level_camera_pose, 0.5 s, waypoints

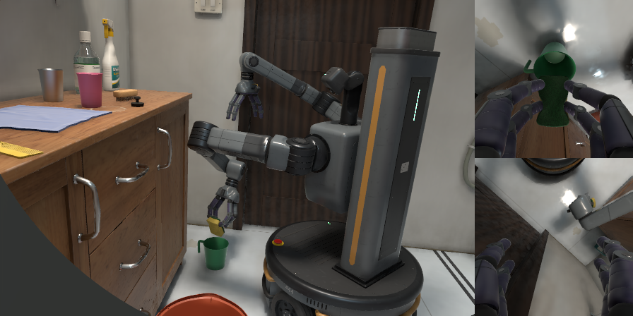R 54 299 1790, 0 100 0, -79 0 -62, 151, tips 22 -87 176, 22 87 176, -22 87 176, -22 -87 176. L -46 770 1554, -26 90 -35, 80 0 -59, 34, tips 22 27 176, 22 -26 176, -22 -27 176, -22 26 176. Camera 993, 1 28 96, 100 -5 0
R514575698500600500421500438151t500500500i500500500m500500500r500500500 L489693638474590465580500441034t500500500i500500500m500500500r500500500

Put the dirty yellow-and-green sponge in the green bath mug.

L490706639474590465580500440034i500499500m500510497r500492498
